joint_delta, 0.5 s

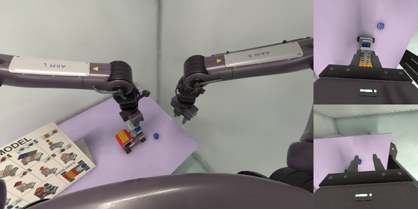R joints 116 40 -122 121 -68 10 45, 402 -157 171, 0 0 -100, -84 -54 0, 43. L joints 108 24 -112 113 -71 10 -60, 403 65 169, -1 0 -100, -85 -53 0, 31. Torso joints 721. Base. Camera 130 -10 663, 60 -7 -80, -12 -99 0

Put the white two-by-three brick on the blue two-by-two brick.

R500500500500500500500500 L486493493496508481507487 B500500500
